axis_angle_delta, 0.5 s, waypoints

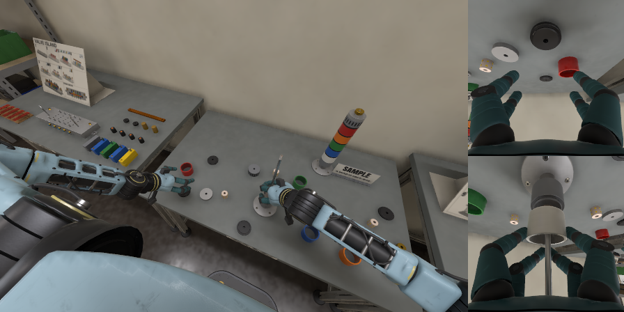R 462 42 133, 50 45 -74, -67 75 0, 49, tips 18 -32 131, 19 34 131, -19 5 130, -19 -5 130. L 380 384 96, 66 -12 -74, 17 98 0, 80, tips 18 49 131, 19 -48 131, -19 -48 131, -19 48 131. Base. Camera 122 33 710, 57 26 -78, 41 -91 0

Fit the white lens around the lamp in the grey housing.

right position: 0.0 0.0 -1.1; rotation: 0.83 -0.48 -0.30 0.1; gripper: 3.4; thumb: 0.0 1.3 -0.2; index: 0.0 -2.1 -0.4; middle: 0.0 -1.7 -0.8; ring: 0.0 1.7 -0.8
left position: 0.0 0.0 0.0; gripper: 8.1; index: 0.0 0.0 0.0; middle: 0.0 0.0 0.0; ring: 0.0 0.0 0.0
base: 0.0 0.0 0.0
